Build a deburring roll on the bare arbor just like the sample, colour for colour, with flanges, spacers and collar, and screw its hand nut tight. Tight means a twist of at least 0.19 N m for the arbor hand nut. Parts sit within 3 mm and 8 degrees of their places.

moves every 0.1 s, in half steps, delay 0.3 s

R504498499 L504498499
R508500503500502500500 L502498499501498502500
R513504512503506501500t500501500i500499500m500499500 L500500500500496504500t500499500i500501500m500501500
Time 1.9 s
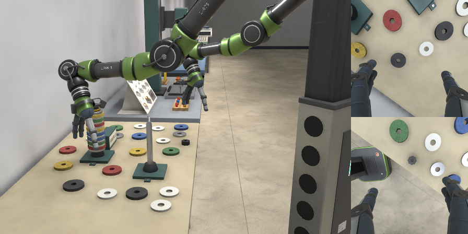C516 R518610662500600500440500580126t500425646i512574647m488574647e579527634 L420610549500600500560500420126t500575645i512426647m488426647e493537545

R526512529503514503500 L496502500502490510500
R541522544506524504500 L491506499502482516500
R558530561506534504500t500503501i500498501m500498501 L487508499505474524500
R574534574508540505500t500501500i500499500m500499500 L482510498505468528500t500499500i500501500m500501500
R584538579510546505500t500502501i500498501m500498501 L482512498506464532500t500497501i500502501m500502501
R591538579510548505500t500505502i500496501m500496501 L481510496508462531500t500499500i500501500m500501500
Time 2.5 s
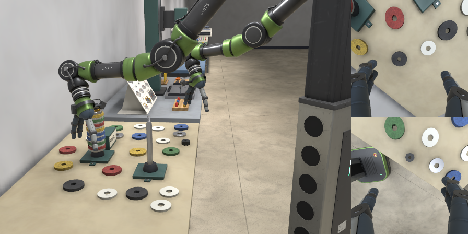C516 R521612666499600501445498584126t500426646i512573647m488573647e582529635 L419611549496600501564503423126t500574646i512427647m488427647e494537545

R595538573510550505500t500502500i500499500m500499500 L485508495508460531500t500498501i500502501m500502501
R599536567510550505500t500507502i500495501m500495501 L486504492509458529500t500495502i500504501m500504501
R603532561510550503500t500499500i500501500m500501500 L488504492508456527500t500499500i500501500m500501500
R603530556508550503500t500507501i500494501m500494501 L490502491510456526500t500495501i500504501m500504501
R606528551508548503500t500498499i500501499m500501499 L495500491509456524500t500501500i500499500m500499500
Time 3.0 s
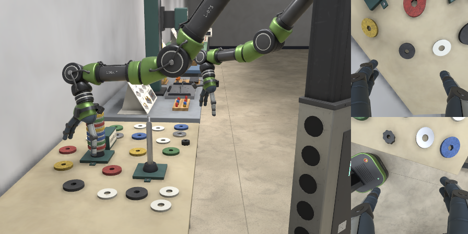C516 R537619682498600508473492596121t500431647i512569648m488569648e595537638 L414613549475597501578520441126t500572646i512429647m488429647e498541543

R608528546507548502500t500507501i500494501m500494501 L500500489511454522500t500494501i500505501m500505501
R611526537505548502500t500496499i500503499m500503499 L502498489510454520500t500501499i500499499m500499499
R610524530504550500500t500504501i500497501m500497501 L506498487512454519500t500494501i500504501m500504501
R611522521503550501500t500496497i500502498m500502498 L508496488511454517500t500502499i500498499m500498499
R611518515503550501500t500503500i500497500m500497500 L514498486512452515500t500495501i500504501m500504501
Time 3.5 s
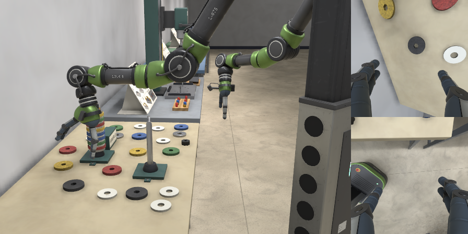C516 R557626693499599514508486599115t500434648i512566648m488566648e609544637 L412614547459591496587538469120t500568647i512432648m488432648e504544541

R611516509503548501500t500497497i500501498m500501498 L514496486512452515500t500502499i500498499m500498499
R609516505502548499500t500505501i500496501m500496501 L518498486513452512500t500496501i500503501m500503501
R609514499502550499500t500510501i500493501m500493501 L521496488513452512500t500503499i500498499m500498499
R607512493502550499500t500499499i500501499m500501499 L523496487514450509500t500496500i500503500m500503500
R605510487501550502500t500498499i500502499m500502499 L525496488514450508500t500502499i500498499m500498499
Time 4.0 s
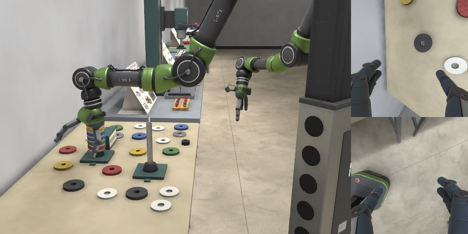C516 R579630698504599515541485590112t500435647i512564648m488564648e622550631 L413614545451587488587549501113t500564647i512434648m488434648e510548539

R602508482501550502500t500494498 L527496487516450507500t500494501i500504501m500504501
R598508477501550502500t500498499 L528498489516452507500t500502499i500499499m500499499
R595506469501550502500 L531498490517452504500t500497500i500503500m500503500
R592504466501550502500t500502500i500499500m500499500 L534496493516452502500t500503499i500498499m500498499
R589502463499548503500t500506502i500496501m500496501 L536494494518450502500t500495501i500503501m500503501
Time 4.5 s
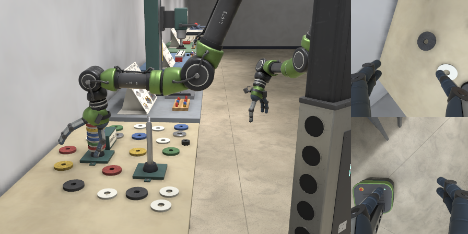C516 R600633697508599514569485570110t500437646i512563647m488563647e631553621 L417613542451585479577553535112t500564647i512435648m488435648e516550537

R584500461499548503500t500503501i500499500m500499500 L539496496518450502500t500502499i500499499m500499499
R580498458499548503500t500507501i500496501m500496501 L540496497519452499500t500498500i500503500m500503500
R574494454499550503500t500500499i500501500m500501500 L540496499519452499500t500502499i500499499m500499499
R572492453499550503500t500506500i500495500m500495500 L539496502520452497500t500495500i500503500m500503500
R567490451500550504500t500498499i500502499m500502499 L542496503520452497500t500501500i500500499m500500499
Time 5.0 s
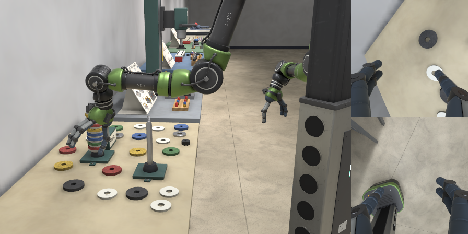C516 R619634691510599510589486543105t500440647i512562647m488562647e636556609 L423613541458587473559549565107t500561647i512437648m488437648e523552536

R563488448500550504500t500504500i500497500m500497500 L543494507521452494500t500502499i500499499m500499499
R558486445500550504500t500496499i500500499m500500499 L547494510523454493500t500504499i500499500m500499500
R553482443500550504500t500498499i500501499m500501499 L547492512522454491500
R549480443500548504500i500500499m500500499 L548490514524454491500t500500499i500501500m500501500
R547478443498548505500 L549490515524454489500i500501500m500501500
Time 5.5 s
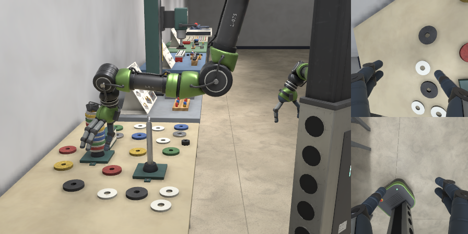C516 R633632681510599506599490509100t500443646i512560647m488560647e637556596 L432612541469591473533537587106t500561647i512438647m488438647e529554535

R542476443498548507500t500503500i500498500m500498500 L550488519525456488500t500498500i500501500m500501500
R536476443498550507500t500501500 L549486522525456488500
R531474443500548506500i500498500m500498500 L548484524525458486500i500501500m500501500
R528474444500548506500t500501500 L549482526525458486500i500500499m500500499
R524474450501544508500t500501500i500498500m500498500 L544482526525462486500t500497500i500501500m500501500
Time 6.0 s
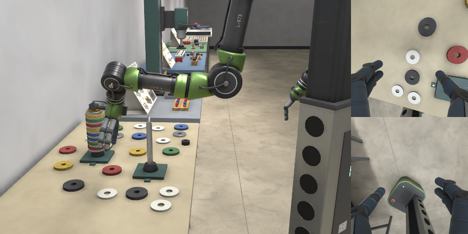C516 R642628670507600502597494476100t500441645i512559646m488559646e633555583 L442611544483597481505520598107t500562645i512438647m488438647e536555534

R518476457500538506500 L539482523523468487500t500493501i500504501m500504501
R513480467500530504500 L531486518517476489500t500501500i500501500m500501500
R508486477500520504500 L522490513512482491500t500502500
R506492487499512503500 L514494509
hold
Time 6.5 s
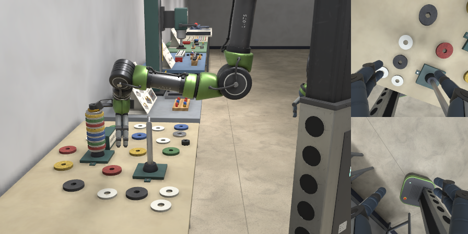C516 R648623659502600501584499446097t500443645i512557646m488557646e625552573 L451607550496600495479504598102t500559646i512440647m488440647e543556533

R503498497 L505496502502498499500
hold
hold
hold
hold
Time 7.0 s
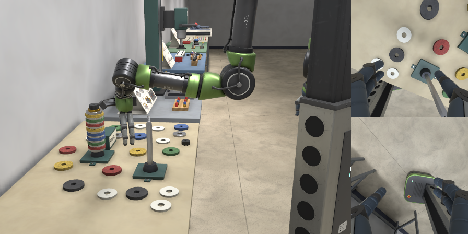C516 R648621656500600500579500438096t500443645i512556646m488556646e622551571 L454606552500600500471500596104t500561646i512440647m488440647e545556533

hold
hold
R504500499 L504498499
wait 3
B501500501
B504500506
B509499516
L500500500 B516499528
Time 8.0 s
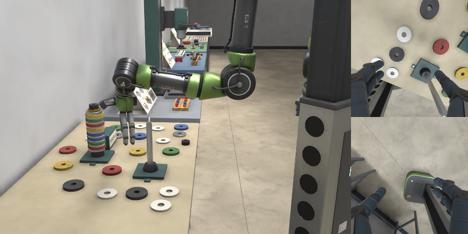C516 R649621656500600500579500438096t500443645i512556646m488556646e622551571 L454606552500600500471500596104t500561646i512440646m488440647e545556533

B522499538
B528500548
B533500556
B537500564
B540499570
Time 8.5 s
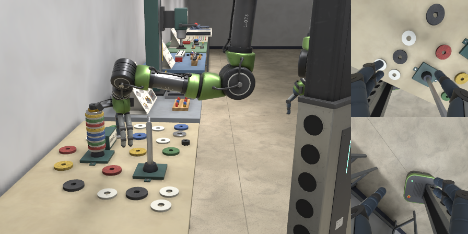C516 R637621664500600500583500445096t500443645i512556646m488556646e616551578 L451606545500600500464500593104t500561646i512440646m488440647e543556534

B543500575
B545500578
B546500580
B546500580
B545501578
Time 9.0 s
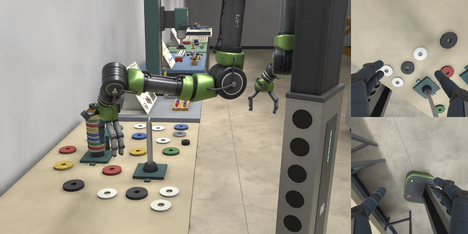C516 R595621684500600500594500467096t500443645i512556646m488556646e596551595 L444606524500600500442500582104t500561646i512440646m488440647e536556535

B543500574
B540500570
B537500564
B532500556
B527499547
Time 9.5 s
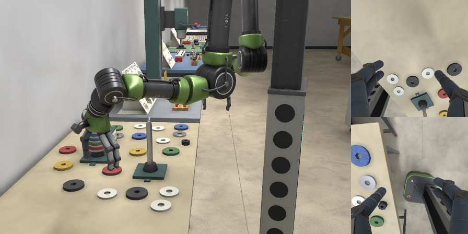C516 R540621694500600500600499495096t500443645i512556646m488556646e568551609 L442606496500600500421500561104t500561646i512440646m488440647e527556533

B521499538
B516499527
B509499516
hold
hold
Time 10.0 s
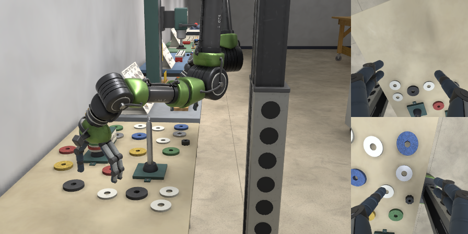C516 R503621691501600500599499515096t500443645i512556646m488556646e546551613 L445606478500600500410500544104t500561646i512440646m488440646e522556531

hold
hold
hold
hold
E488500
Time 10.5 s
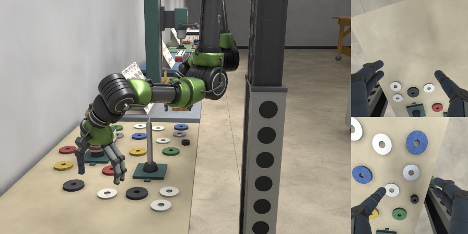C516 R498621690500600500598500518096t500443645i512556646m488556646e543551613 L447606475500600500409500542104t500561646i512440646m488440646e521556531

E461500
E427500
E398500
L504498501 E383501
E387501
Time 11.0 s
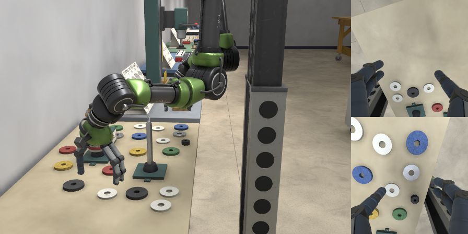C516 R498621690500600500598500518096t500443645i512556646m488556646e544551613 L446606475500600500409500542104t500561646i512440646m488440646e521556531

R502500500 E410500
E445500
hold
hold
hold
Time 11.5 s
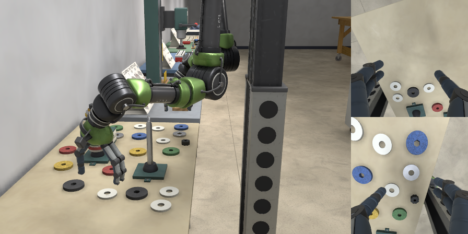C516 R498621690500600500598500518096t500443645i512556646m488556646e544551613 L447606475500600500409500542104t500561646i512440646m488440646e521556531

hold
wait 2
R502508502
R504518501500498500500t500502500i500499500m500499500
R504536501500496500500i500498500m500498500
R506554501500494500500i500499500m500499500
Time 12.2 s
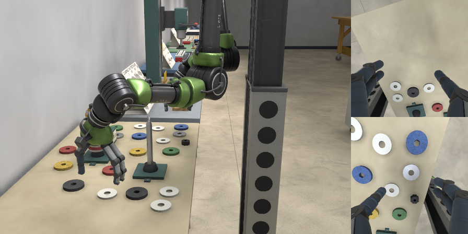C516 R498621690500600500598500518096t500443645i512556646m488556646e544551613 L447606475500600500409500542104t500561646i512440646m488440646e521556531

R506574501500492500500t500505501i500496501m500496501
R508586500500490500500t500502500i500497500m500497500
R506588501t500504500i500497500m500497500
R506586501500492500500t500499500i500499500m500499500
R504578501t500499500
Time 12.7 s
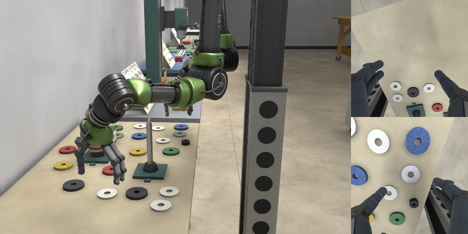C516 R499629690500600500598500521092t500445645i512555647m488555647e543551615 L447606475500600500409500542104t500561646i512440646m488440646e521556531

R504568501
R502556500
R502546500
R502532500
R502522500
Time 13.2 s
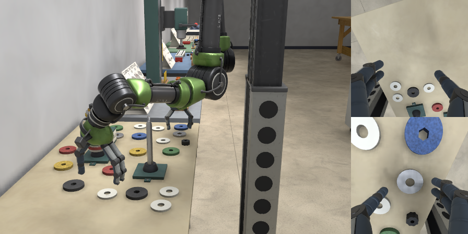C516 R500646690500600500597500526088t500447645i512552647m488552647e540553621 L447606475500600500409500542104t500561646i512440646m488440646e521556531

hold
hold
hold
hold
Rt500505500i500495500m500495500
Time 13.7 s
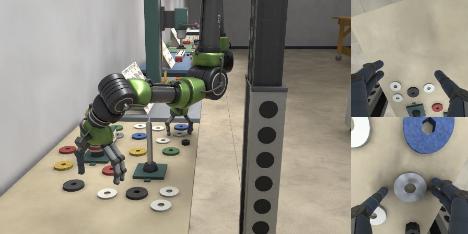C516 R500653690500600500597500526088t500447645i512552647m488552647e539554624 L447606475500600500409500542104t500561646i512440646m488440646e521556531

R502500502
Rt500505500
Rt500505500i500495500m500495500
Rt500505500i500495500m500495500
Rt500505500i500495500m500495500
Rt500505500i500495500m500495500
Rt500505500i500495500m500495500
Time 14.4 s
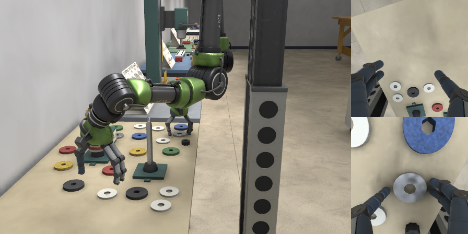C516 R500653690501600500597499526078t500452645i512548647m488547647e539554624 L447606475500600500409500542104t500561646i512440646m488440646e521556531

Rt500505500i500495500m500495500
Rt500505500i500495500m500495500
Rt500505500i500495500m500495500
Rt500499500i500499500m500499500
Rt500507499i500495500m500495500
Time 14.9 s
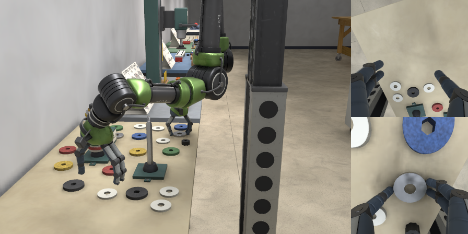C516 R500653690501600500597499526064t500459645i512541647m488541647e539554624 L447606475500600500409500542104t500561646i512440646m488440646e521556531

Rt500515498i500489499m500489499
Rt500522495i500484497m500484497
R500496500
R500488500t500520495i500483497m500482497
R500474502
R500462500i500482497
R498446498500498500500
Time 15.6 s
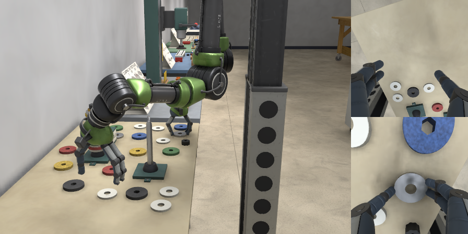C516 R500652690501600500597499526059t500463645i512539646m488540646e539554624 L447606475500600500409500542104t500561646i512440646m488440646e521556531

R491432496500496500500
R473420492500492500500
R456412487500488500500
R436414480498482500500
R422416473498476502500
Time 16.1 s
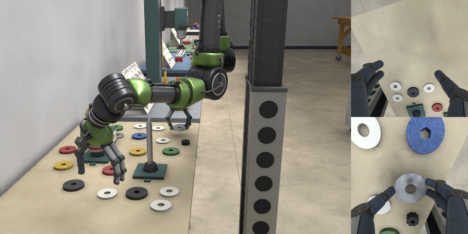C516 R499643690501600500596499527059t500463645i512539646m488540646e541553620 L447606475500600500409500542104t500561646i512440646m488440646e521556531

R413418462498474502500
R412418454500474502500
R414418446500474500500
R416420437498474500500
R421424430498472500500
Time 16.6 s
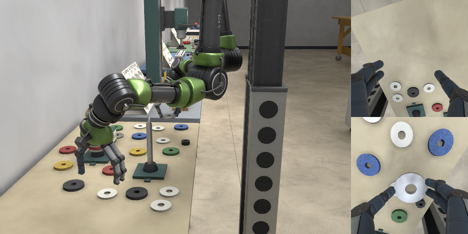C516 R485626685501600500592499540059t500463645i512539646m488540646e547552621 L447606475500600500409500542104t500561646i512440646m488440646e521556531

R423428423498472502500
R428430416498472502500
R434434408498472502500
R442438400498474500500
R449440395498474500500
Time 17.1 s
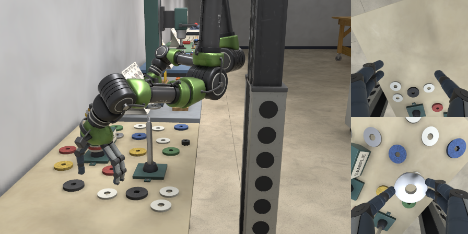C516 R468611671501600501583499556059t500463645i512539646m488540646e551553629 L447606475500600500409500542104t500561646i512440646m488440646e521556531

R459446390498472500500
R466452387498472500500
R473460381496472501500
R480466377496472501500
R492472375498472500500
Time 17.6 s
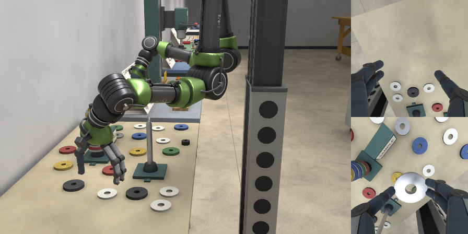C516 R457599651501600501570499571059t500463645i512539646m488540646e551554638 L447606475500600500409500542104t500561646i512440646m488440646e521556531

R500476373498472500500
R512480370498472500500
R520486370498472500500
R530490372498472500500
R540494376498472500500
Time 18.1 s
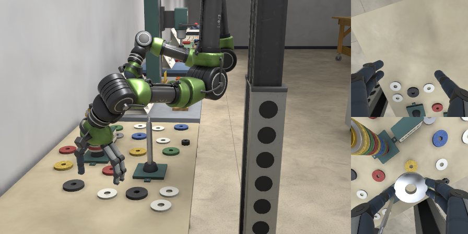C516 R453592626500600501555499583059t500463645i512539646m488540646e547555644 L447606475500600500409500542104t500561646i512440646m488440646e521556531

R547496381496472501500
R552498388498472500500
R555498399498474500500
R556500413498478498500
R550502429498482498500
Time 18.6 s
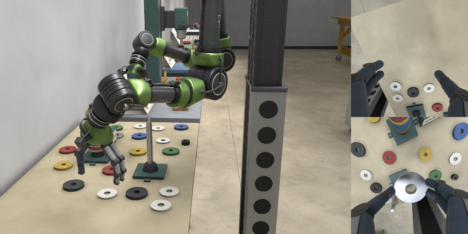C516 R460591600500600501538499592059t500463645i512539646m488539646e544555648 L447606475500600500409500542104t500561646i512440646m488440646e521556531

R543502445498486498500
R532500460498490500500
R523498474498492500500
R513498487
hold
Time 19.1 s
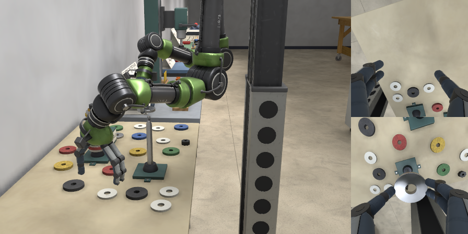C516 R469591584500600501525499597059t500463645i512539646m488539646e542556650 L447606475500600500409500542104t500561646i512440646m488440646e521556531

hold
hold
R502504500
R502508500
R502514498
R502518500
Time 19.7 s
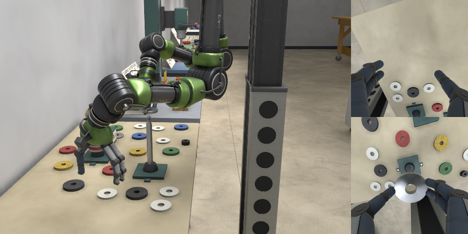C516 R471591582500600500522500597059t500463645i512539646m488539646e542556650 L447606475500600500409500542104t500561646i512440646m488440646e521556531

R502522500
R502522502
R502522502
R502522502
R504524501
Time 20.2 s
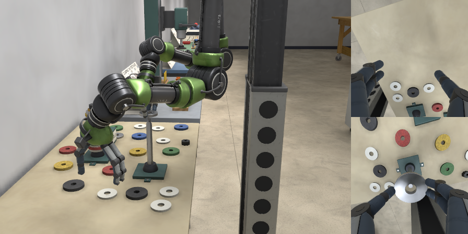C516 R471594581500600500522500597059t500463645i512539646m488539646e542556651 L447606475500600500409500542104t500561646i512440646m488440646e521556531

R504524501
R502522502
R502522502
R502522502
R502524500
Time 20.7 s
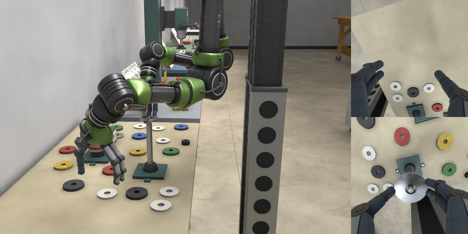C516 R471599581500600500522500597059t500463645i512539646m488539646e543555651 L447606475500600500409500542104t500561646i512440646m488440646e521556531

R502534502
R502544502
R502550502
R502552502
R502544502
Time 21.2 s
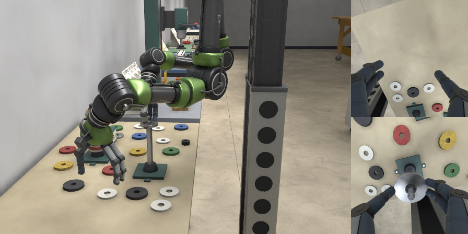C516 R471605581500600500522500597059t500463645i512539646m488539646e543555652 L447606475500600500409500542104t500561646i512440646m488440646e521556531

R502534502
R502522502
R502516502
hold
R502504502
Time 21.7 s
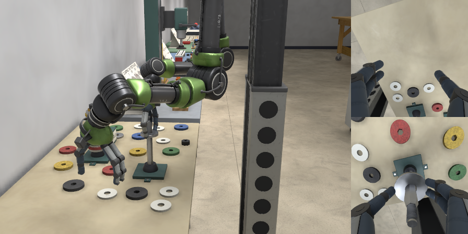C516 R471614581500600500522500597059t500463645i512539646m488539646e543555652 L447606475500600500409500542104t500561646i512440646m488440646e521556531

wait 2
Rt500514498i500487498m500486498
Rt500505500i500495500m500495500
Rt500499500i500501500m500501500
Rt500498500i500502500m500502500
Rt500497500i500503500m500503500
Rt500497500i500504500m500504500
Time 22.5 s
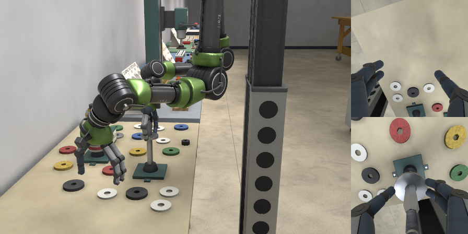C516 R471616581500600500522500597060t500463645i512539646m488540646e543555652 L447606475500600500409500542104t500561646i512440646m488440646e521556531

Rt500488500i500511500m500511500
Ri500509500m500508500
Rt500491500m500506500
hold
hold
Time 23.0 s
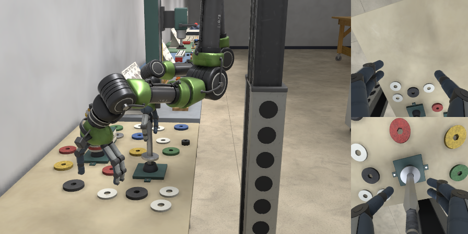C516 R471616581500600500522500597071t500457645i512545647m488545647e543555652 L447606475500600500409500542104t500561646i512440646m488440646e521556531

hold
R502490502 L499498504500502500500
R502480502 L496500509
R502460502 L488500519500506500500
R502438502 L480500531500510500500i500501500m500501500
R502412502 L473500543500516500500
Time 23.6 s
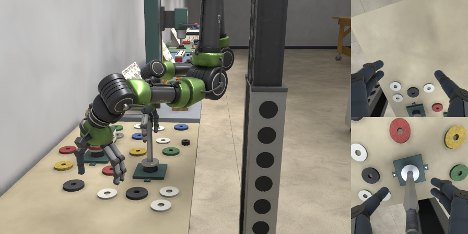C516 R471615581500600500522500597085t500448645i512551647m488551647e543555652 L447606475500600500409500542104t500561646i512440646m488440646e521556531

R500392502 L465502555500520500500
R494382510500502500500 L458504569500524502500t500496501i500504501m500504501
R484386522500504500500 L453506580500528502500t500498500i500501500m500501500
R471426552500510500500 L449508592500530502500t500497500i500503500m500503500
R459472581502514500500 L447512600500534500500t500500499i500500499m500500499
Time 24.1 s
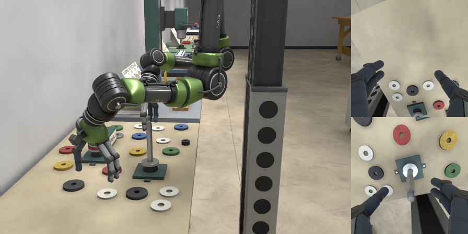C516 R471602581500600500522500597086t500448645i512551647m488551647e543555652 L442606481501600500413501549103t500561646i512441646m488441646e521556531

R452502605502516500500 L451516608500534500500t500498500i500503500m500503500
R453510619502518500500 L456518613500536502500t500501500i500501500m500501500
R459510626500518500500 L463520615502534502500t500500499i500500501m500500501
R468510630500520500500 L467522616502534502500t500500499i500499500m500499500
R478516630502520500500 L474526619502534502500t500499500
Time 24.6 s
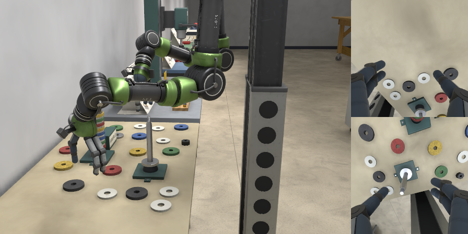C516 R465589592500600500529500596086t500448645i512551647m488551647e543556649 L432609499501600500425501566097t500558646i512444646m488444646e519556531

R488524630502520500500 L480528619500534502500
R498534628502520502500 L486530620500534502500
R508544623502520502500 L490530619502534500500
R519556619502518502500 L496532618502534500500
R528566613502518500500 L502534618502534500500
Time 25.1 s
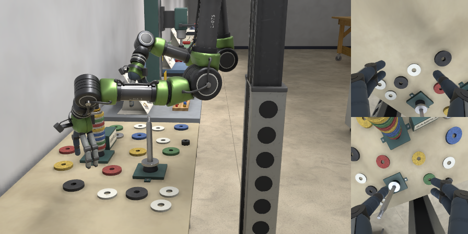C516 R458592618501600499541501591086t500448645i512551647m488551647e549555646 L425614523500600500443500582097t500557645i512444647m488444647e518556532

R535574607502518500500 L506536618502532502500
R539582600502518500500 L510538617502532502500
R546586592502516502500 L516540615502532502500
R552590585502516502500 L522540614500532502500
R558594577502516500500 L530540612500532500500
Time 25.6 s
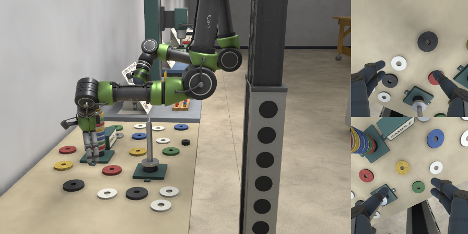C516 R461603641500600499553501585086t500448645i512551647m488551647e554554639 L423621547500600499464501593096t500557646i512443647m488443647e515556533

R562596572502516500500 L535542609502532500500
R562598564502516500500 L538546604502532500500
R560600556502514500500 L537554598502528500500
R548600540502510500500 L532564577502522502500
R537598528502508500500 L525574554502516500500
